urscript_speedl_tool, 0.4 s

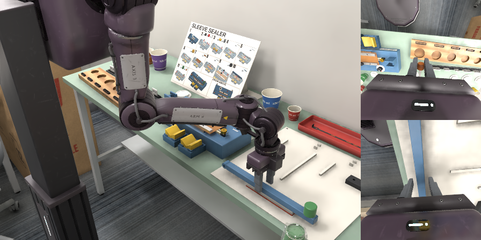R 203 733 821, 0 100 0, 77 0 63, 40. L -255 531 1348, 0 100 -1, -64 0 77, 17. Base. Camera 779, -3 52 85, 100 6 0

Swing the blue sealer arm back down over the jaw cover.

speedl(in_tool([0.000, 0.001, 0.025, 0.00, 0.00, 0.00]), a=5) # right
rq_move(163) # right
speedl(in_tool([0.000, 0.000, 0.000, 0.00, 0.00, 0.00]), a=5) # left
rq_move(255) # left
set_base([0.000, 0.000, 0.000])
